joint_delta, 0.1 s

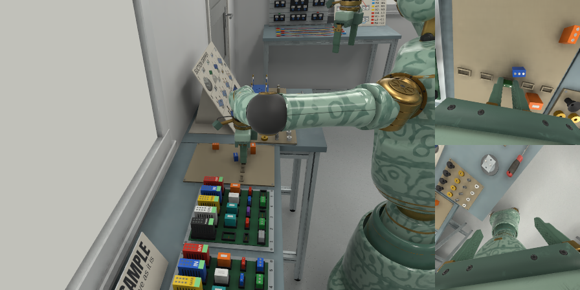R joints 142 35 -92 111 -94 120 -143, 393 -123 304, 0 0 -100, 0 -100 0, 110. L joints 120 64 -123 110 116 -85 105, 473 342 22, 0 0 -100, 60 -80 0, 19. Torso joints 235. Base. Camera -103 999 621, 62 -58 -53, -71 -70 -6

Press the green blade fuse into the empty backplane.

L500502500501499501499481 B500500500
